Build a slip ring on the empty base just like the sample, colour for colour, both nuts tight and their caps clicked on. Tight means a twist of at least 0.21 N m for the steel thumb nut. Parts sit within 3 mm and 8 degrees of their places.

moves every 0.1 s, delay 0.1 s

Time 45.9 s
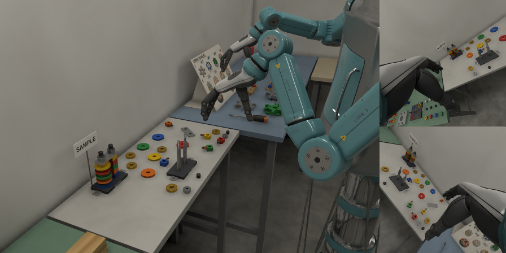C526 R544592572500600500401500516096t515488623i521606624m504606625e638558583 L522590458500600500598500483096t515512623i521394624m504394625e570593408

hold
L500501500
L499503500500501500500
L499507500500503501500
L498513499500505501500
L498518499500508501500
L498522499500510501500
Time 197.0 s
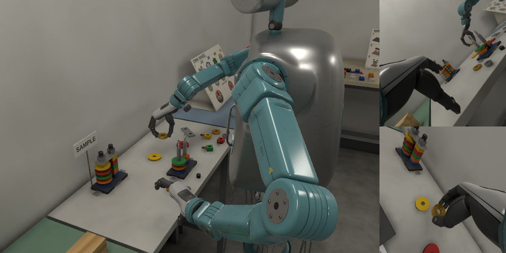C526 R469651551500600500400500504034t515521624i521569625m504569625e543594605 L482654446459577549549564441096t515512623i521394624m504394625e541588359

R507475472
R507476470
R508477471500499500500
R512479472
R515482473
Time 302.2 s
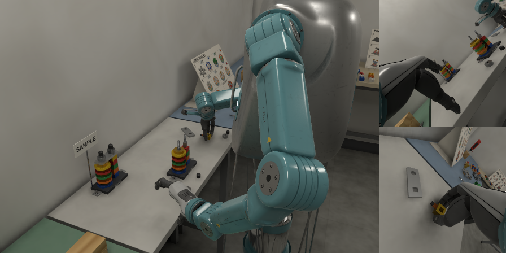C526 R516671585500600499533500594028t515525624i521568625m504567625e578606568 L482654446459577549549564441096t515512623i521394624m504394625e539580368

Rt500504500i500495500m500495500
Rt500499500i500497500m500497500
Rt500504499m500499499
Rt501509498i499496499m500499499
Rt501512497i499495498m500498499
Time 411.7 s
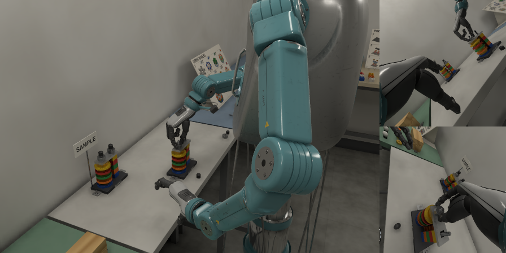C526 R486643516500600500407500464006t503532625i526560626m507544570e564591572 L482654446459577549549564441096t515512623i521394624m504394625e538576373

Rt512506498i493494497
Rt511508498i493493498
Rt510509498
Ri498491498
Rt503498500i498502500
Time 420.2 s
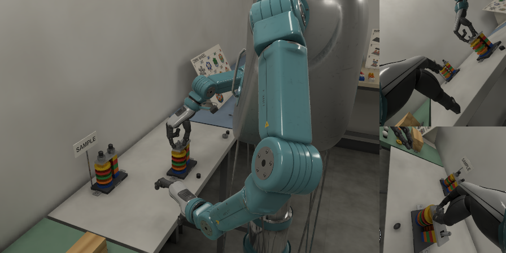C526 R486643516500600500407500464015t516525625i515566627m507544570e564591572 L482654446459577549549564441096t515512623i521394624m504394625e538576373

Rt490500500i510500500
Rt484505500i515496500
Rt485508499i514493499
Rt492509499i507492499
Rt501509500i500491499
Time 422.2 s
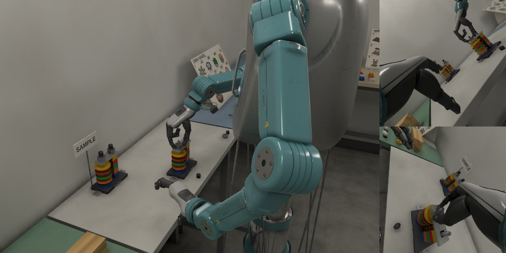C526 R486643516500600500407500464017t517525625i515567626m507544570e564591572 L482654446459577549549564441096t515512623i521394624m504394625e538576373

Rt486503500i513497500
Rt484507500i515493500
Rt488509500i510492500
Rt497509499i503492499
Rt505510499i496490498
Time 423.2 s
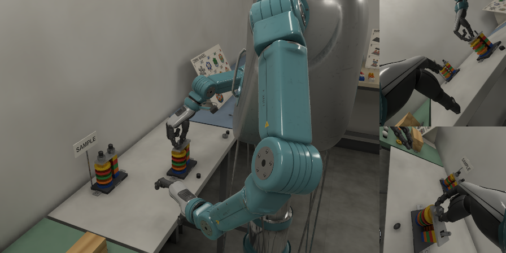C526 R486643516500600500407500464004t501533625i528558626m507544570e564591572 L482654446459577549549564441096t515512623i521394624m504394625e538576373

Rt511505498i493495497
Rt512505498i493494497
Rt512507498i493493497
Rt511508498i494492498
Rt509509498
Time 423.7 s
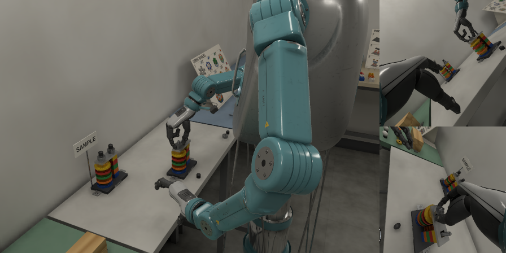C526 R486643516500600500407500464012t511528625i518564626m507544570e564591572 L482654446459577549549564441096t515512623i521394624m504394625e538576373

Rt505499500i498501500
Rt502496500i499504500
Rt500495500i499504500
R501501500t495497500i504503500
Rt488501500i511499500
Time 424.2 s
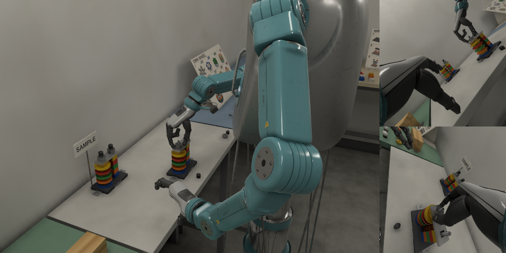C526 R486643516500600500407500464018t516524625i515568626m507544570e564591572 L482654446459577549549564441096t515512623i521394624m504394625e538576373

Rt484506500i515495500
Rt486508500i514492500
Rt494509499i506492499
Rt502510499i498491498
Rt508510499i494490498
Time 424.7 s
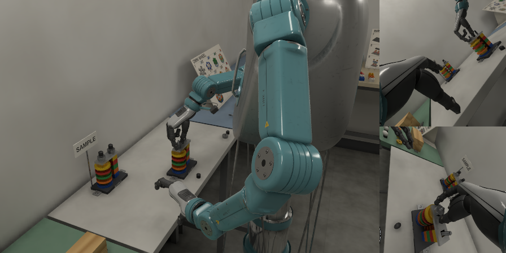C526 R486643516500600500407500464005t499532625i532560626m507544570e564591572 L482654446459577549549564441096t515512623i521394624m504394625e538576373

Rt509506500
Rt508505500i495493498
Rt508504500i494494498
R500500500t509504499
Rt511504498i493495497
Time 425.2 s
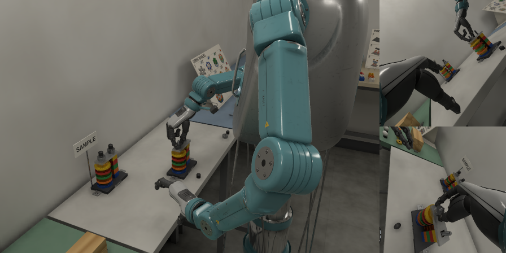C526 R486643516500600500407500464005t502532625i527559626m507544570e564591572 L482654446459577549549564441096t515512623i521394624m504394625e538576373

Rt512505498i493494497
Rt512506498i493494497
Rt511508498i494492497
Rt509509498
Rt504499500i496500500
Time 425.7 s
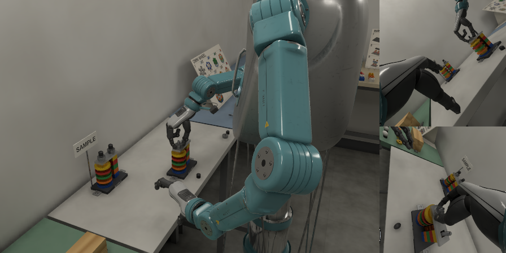C526 R486643516500600500407500464012t513528625i518564626m507544570e564591572 L482654446459577549549564441096t515512623i521394624m504394625e538576373

Rt503497500i498502500
Rt502495500i499504500
Rt498496500i501503500
Rt491499500i508501500
Rt485504500i514496500
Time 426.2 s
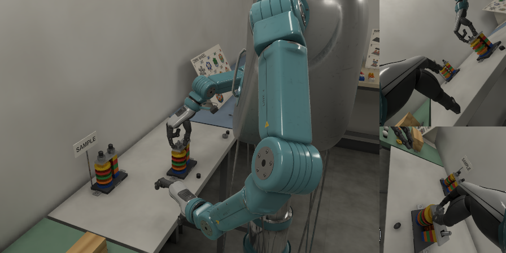C526 R486643516500600500407500464018t515523625i516568626m507544570e564591572 L482654446459577549549564441096t515512623i521394624m504394625e538576373

Rt484508500i515493500
Rt490508499i509492499
Rt499509500i501491499
Rt506510499i495490498
Rt508510499i494490498
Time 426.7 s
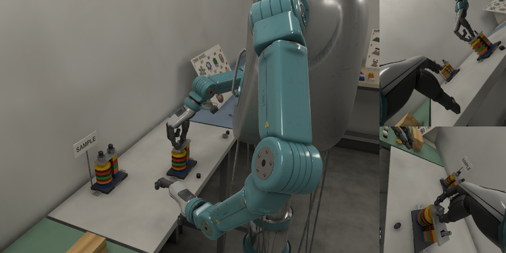C526 R486643516500600500407500464004t500533625i531558626m507544570e564591572 L482654446459577549549564441096t515512623i521394624m504394625e538576373

Rt508505500i495494498
Rt508504500i495494498
Rt509504499i494495497
Rt510504498i494495497
Rt511504498i493495497
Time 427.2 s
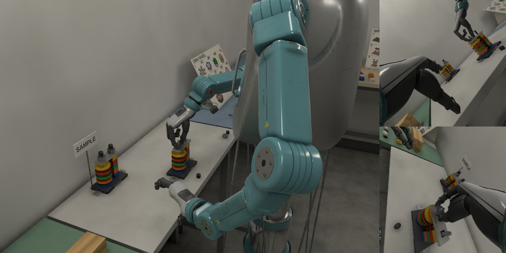C526 R486643516500600500407500464005t503532625i527560626m507544570e564591572 L482654446459577549549564441096t515512623i521394624m504394625e538576373

Rt512505498i493494497
Rt511506498i493493497
Rt511508498i495492498
Ri497491498
Rt505498500i498501500
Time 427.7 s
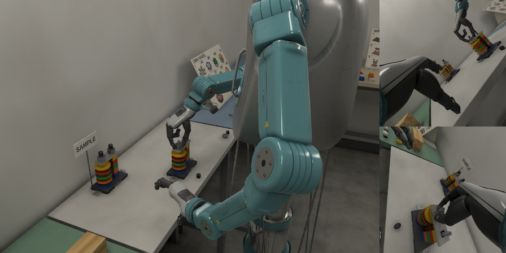C526 R486643516500600500407500463011t513528624i517564626m507544570e564591572 L482654446459577549549564441096t515512623i521394624m504394625e538576373

R500500500t503495500i499504500
Rt501495500i500504500
Rt494497500i505502500
Rt487502500i512498500
Rt483506500i515494500
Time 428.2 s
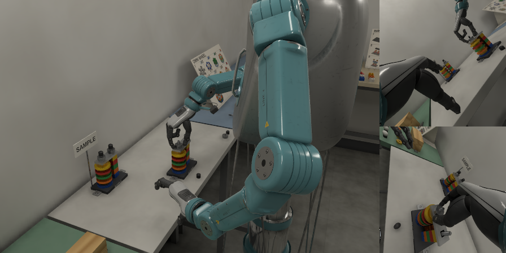C526 R486643516500600500407500464018t513523624i518568626m507544570e564591572 L482654446459577549549564441096t515512623i521394624m504394625e538576374

Rt487509500i511492500
Rt495509500i504492499
Rt503510499i497491498
Rt508510499i494490497
Rt509505500i495493499
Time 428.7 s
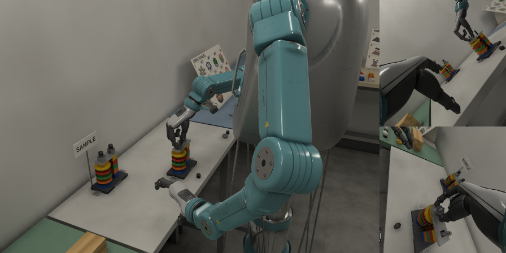C526 R486643516500600500407500464002t500534624i530557625m507544570e564591572 L482654446459577549549564441096t515512623i521394624m504394625e538576373

Ri495494499
Rt509504500i495495498
Rt510504499i494495497
Rt512504499i494496497
Rt512505498i493495497
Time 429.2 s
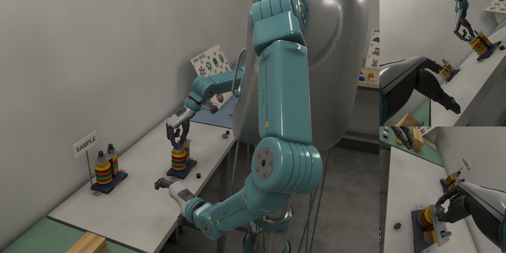C526 R486643516500600500407500463005t503532624i525560626m507544570e564591572 L482654446459577549549564441096t515512623i521394624m504394625e538576373

Rt513506498i493494497
Rt512507498i494493498
Rt511508498
Rt507499500i497501500
Rt505496500i498503500
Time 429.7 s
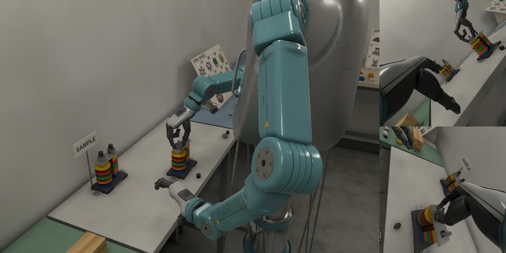C526 R486643516500600500407500463012t512528624i516564626m507544570e564591572 L482654446459577549549564441096t515512623i521394624m504394625e538576373

Rt503495500i498504500
Rt498497500i503503500
Rt490500500i510500500
Rt485505500i515496500
Rt485508500i514492500
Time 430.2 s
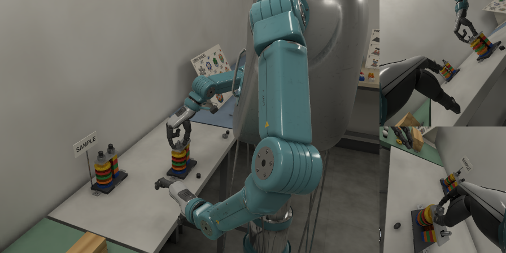C526 R486643516500600500407500464018t512523625i519568626m507544570e564591572 L482654446459577549549564441096t515512623i521394624m504394625e538576373

Rt492508500i507492500
Rt500509500i499491499
Rt507510499i495490497
Rt508509499i494491497
Rt508505500i495494498
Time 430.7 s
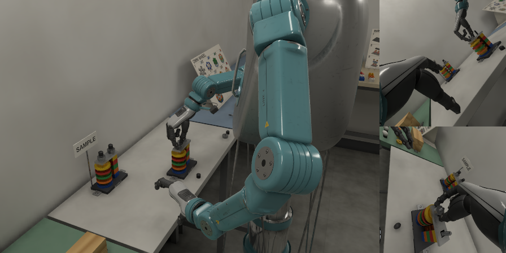C526 R486643516500600500407500464002t500534625i530557626m507544570e564591572 L482654446459577549549564441096t515512623i521394624m504394625e538576373

Rt508504499i495495498
Rt510504499i495495498
Rt511504499i494496498
Rt513504499i493496498
Rt513505499i493495498
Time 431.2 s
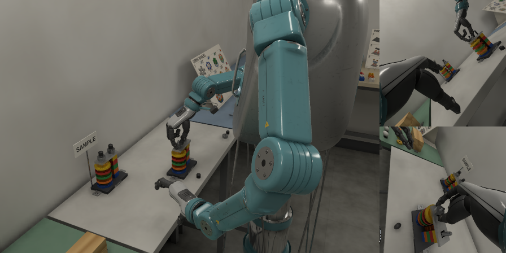C526 R486644516500600500407500463006t503532624i525560626m507544570e564591572 L482654446459577549549564441096t515512623i521394624m504394625e538576373

Rt513506498i493494497
Rt513507498
Ri497492498
Rt507497500i497502500
Rt506495500i498505500
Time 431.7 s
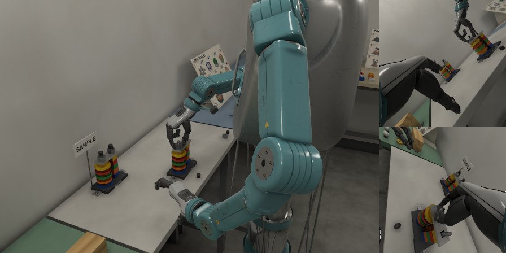C526 R486644516500600500407500463012t512528624i516564626m507544570e564591572 L482654446459577549549564441096t515512623i521394624m504394625e538576373

Rt502496500i500504499
Rt494498500i507501500
Rt486503500i513497500
Rt484507500i515493500
Rt488509500i510492500
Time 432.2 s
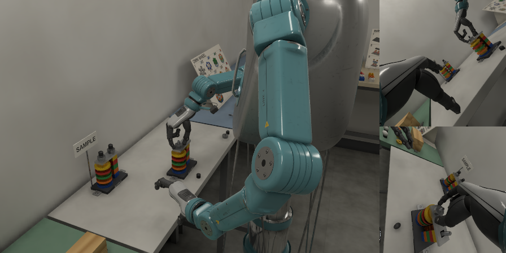C526 R486643516500600500407500464016t506525624i525566626m507544570e564591572 L482654446459577549549564441096t515512623i521394624m504394625e538576374

Rt497509500i502492499
Rt505510500i496491499
Rt508510500i494490498
Rt508506500i495493498
Rt509505500
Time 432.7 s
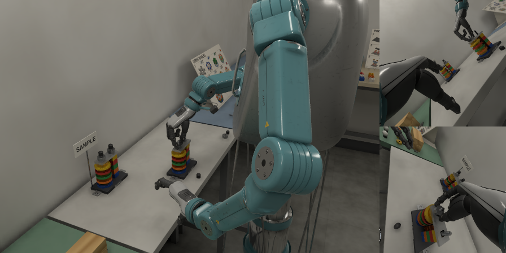C526 R486643516500600500407500464002t500534625i529557626m507544570e564591572 L482654446459577549549564441096t515512623i521394624m504394625e538576374

Rt510504499i495495498
Rt511504499i494495498
Rt512504498i493495497
Rt513505498i492495497
Rt512507498i493495498
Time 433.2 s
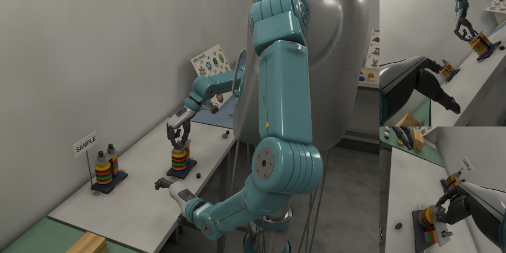C526 R487643515501600500407500463008t506530624i524560626m507544570e564591572 L482654446459577549549564441096t515512623i521394624m504394625e538576373

Rt511508498i494493498
Rt509509498
Rt505508498i498493498
Rt505502499i498498499
Rt505496500i498504500
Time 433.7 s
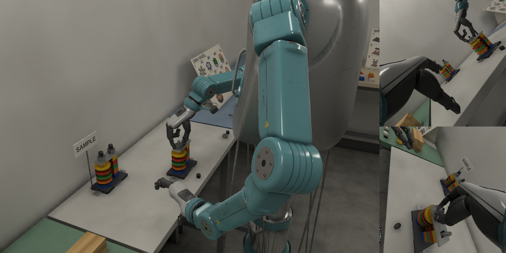C526 R486643516500600500407500463012t512528624i516564626m507544570e564591572 L482654446459577549549564441096t515512623i521394624m504394625e538576374

Rt505495500i499504499
hold
Rt500498500
Ri501501500
Ri500501500
Rt500501500m500500501
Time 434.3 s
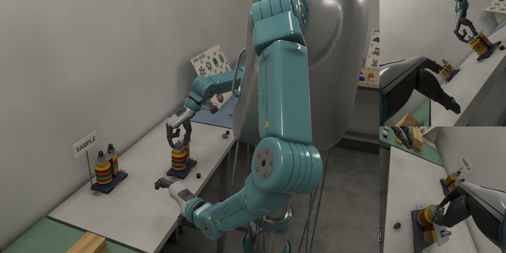C526 R486643516500600500407500464019t516522624i515569625m507544570e564591572 L482654446459577549549564441096t515512623i521394624m504394625e538576373

Rt499501500i500501500m500500502
hold
Rt499499500i500503500m499500502
Rm499500502
hold
Rt500499500
Rm500499501
R500501500
hold
R500501500
R500501501
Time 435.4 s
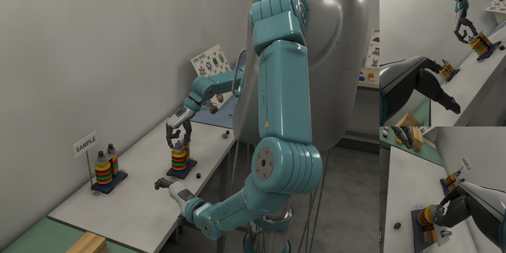C526 R486644516500600500407500464021t515522624i515572626m506544574e564591572 L482654446459577549549564441096t515512623i521394624m504394625e538576373

R500502501
hold
hold
R500502500
hold
hold
R500503501
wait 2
R500502500
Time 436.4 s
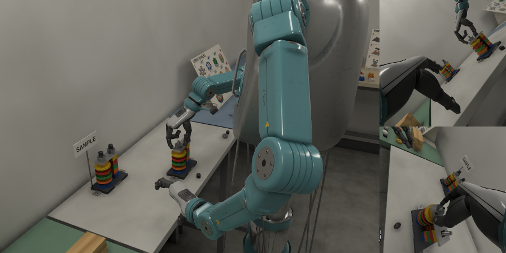C526 R486644516501600500407501464022t515521624i515573626m506543574e564591572 L482654446459577549549564441096t515512623i521394624m504394625e538576374

R500501500
hold
R500500501
R500499500
R500498500
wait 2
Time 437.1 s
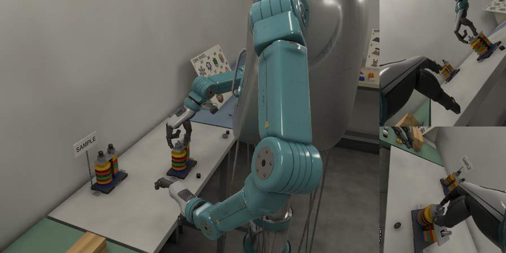C526 R486644516500600500407501464022t515522624i515573626m506543574e564591572 L482654446459577549549564441096t515512623i521394624m504394625e538576373

hold
Rt500505500i500494500
hold
Ri500494500
Rt500504500i500494500
Rt500504500i500499500
Rt500501500i500496499
Rt500505499i501492498m500500499
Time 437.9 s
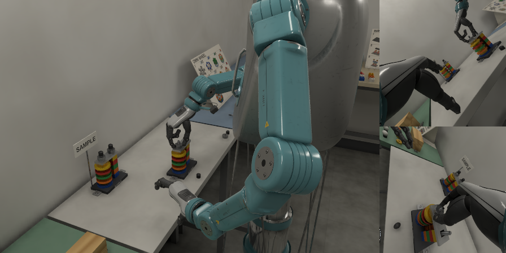C526 R486644516500600500407500464012t515527624i515566625m506543573e564591572 L482654446459577549549564441096t515512623i521394624m504394625e538576373

Rt501510497i502488496m500500497
Rt501511497i502487496
Rt501512497i502487496m500500497
Rm500500497
Rm500500497
Rm500500497
hold
Rm500500497
hold
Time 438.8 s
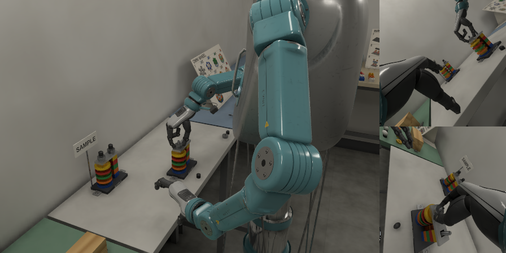C526 R486644516500600500407500464012t515528624i516565625m506544567e564591572 L482654446459577549549564441096t515512623i521394624m504394625e538576373

Rm500500497
hold
hold
Rm500501499
hold
hold
R500500500
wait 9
R500500499500504500500
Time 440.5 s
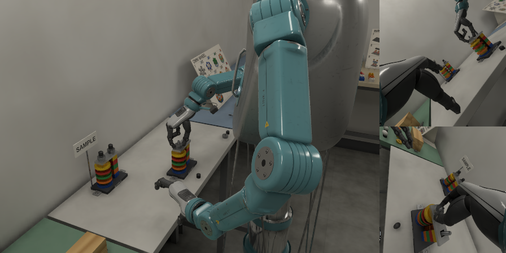C526 R486644516500600500407500464013t515528624i516565625m506544563e564591572 L482654446459577549549564441096t515512623i521394624m504394625e538576373

R500500499500510500500
R500500500500514500500t501510498i501489498
R500500500500516500500t502511497i501488497
R500500500500516500500t503512497
R500500499500516500500m500501500
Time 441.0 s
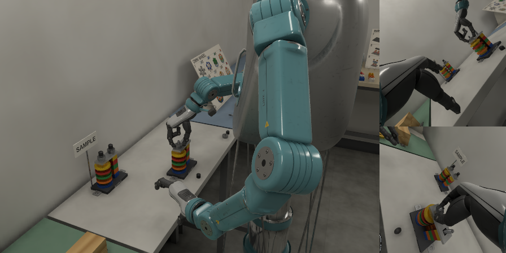C526 R486644516501600500401501483012t513527624i515564625m506544563e567594567 L482654446459577549549564441096t515512623i521394624m504394625e538576373

R500500500500516500500i502488497
R500500499500517500500
R500500500501517500500
R500500500501516500500
R500500500500516500500
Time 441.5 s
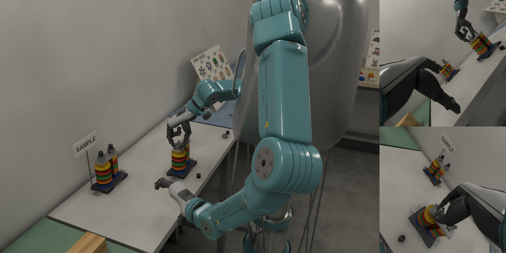C526 R486644516501600500401501512012t513528624i516563625m506545563e570597557 L482654446459577549549564441096t515512623i521394624m504394625e538576373

R500500500500516500500
R500500500501513500500t506512498
hold
Rt508512498
hold
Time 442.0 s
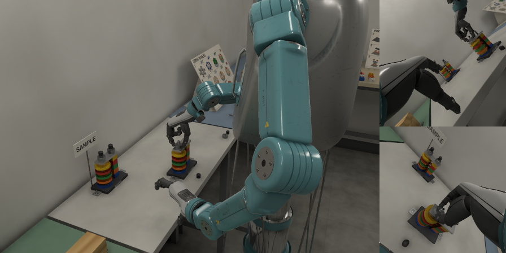C526 R486644516500600500405500532012t511528624i516563625m506545563e570599549 L482654446459577549549564441096t515512623i521394624m504394625e538576373

hold
Rt504506499i500495499
Rt499500500i500499500
Rt500499500i500501500
Rt500498500i500501500
Rt500498500i500502500
Rt500497500i500503500
Rt502496500i500506500m500499504
Rt503497500m500498507
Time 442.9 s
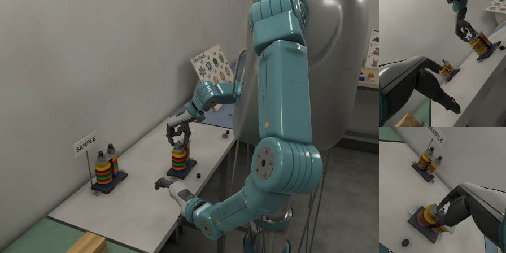C526 R486644516500600500405500532017t511525624i516567626m506545563e570599549 L482654446459577549549564441096t515512623i521394624m504394625e538576373

Rt503499500i499503500m500498507
Rt502500500m500500506
Rm500500504
Rt501500500
Rm500500502
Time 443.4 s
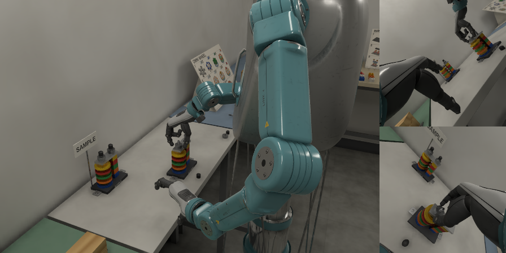C526 R486644516500600500405500532021t514522624i515572626m506543572e570599549 L482654446459577549549564441096t515512623i521394624m504394625e538576373

hold
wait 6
R500500500500493500500
R500500500500480500500
R499500501500471500500
R500500501500469500500
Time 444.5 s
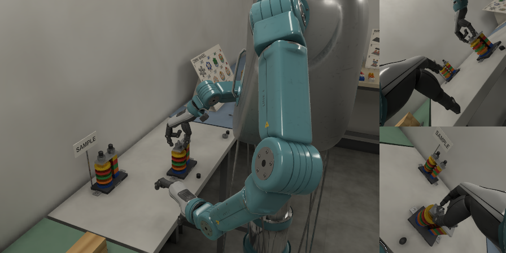C526 R486644516500600500402500520021t515522624i515572626m506543574e570598553 L482654446459577549549564441096t515512623i521394624m504394625e538576373

R500500500499471500500
R500500500499472500500
R500500500499473500500
R500500500500474500500
R499500500500476500500
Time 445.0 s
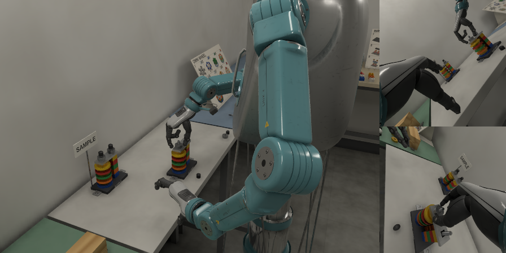C526 R486644516500600501407500463021t515522624i515572626m506543574e566593569 L482654446459577549549564441096t515512623i521394624m504394625e538576373

R499500500499476499500
R500500500499477499500
R500500501500478500500
R500500501500478500500
R500500500499478500500
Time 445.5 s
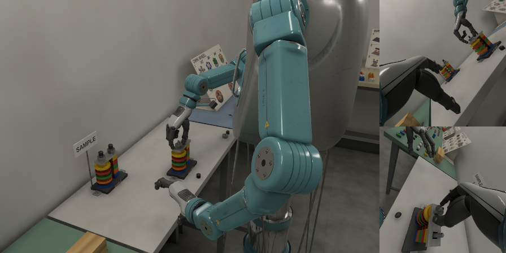C526 R486644516500600501430500429021t515522624i515572626m506543574e557585579 L482654446459577549549564441096t515512623i521394624m504394625e538576373

R500500500499479499500
R500500501500478499500
R500500500500476500500
R500500500500475500500
R500500500500474500500
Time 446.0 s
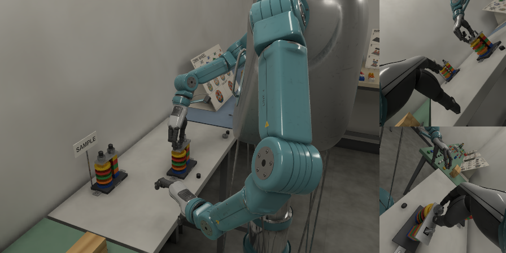C526 R486644516500600500465500406021t515522624i515572626m506543574e547578583 L482654446459577549549564441096t515512623i521394624m504394625e538576373

R500500500500472500500
R500500499500470500500
R500500499500469500500
R500500500500468500500
R500500500500468500500
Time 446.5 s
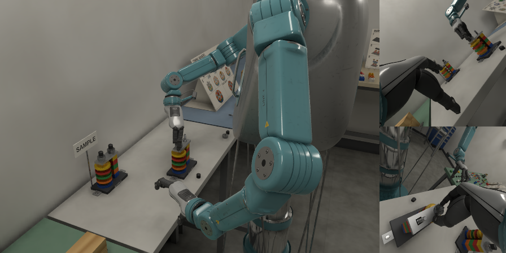C526 R486644516499600500511500401021t515522624i515572626m506543574e537575577 L482654446459577549549564441096t515512623i521394624m504394625e538576373

R500500500500468500500
R499499500501468500500
R499500500501468500500
R500500500501468500500
R500500500500468500500
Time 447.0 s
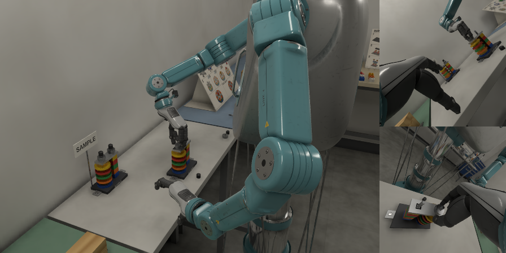C526 R486644517499600500568500427021t515522624i515572626m506543574e525571564 L482654446459577549549564441096t515512623i521394624m504394625e538576373

R500500500500468500500
R500500500501468500500
R500500500501477500500
hold
R500500501500498500500
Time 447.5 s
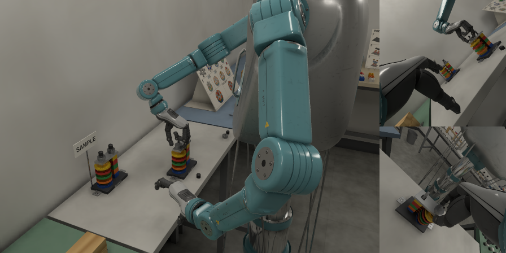C526 R486644517500600500595500468021t515522624i515572626m506543574e518566549 L482654446459577549549564441096t515512623i521394624m504394625e538576373

hold
hold
hold
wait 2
Rt500504500i500494500
Rt500505500i500493500
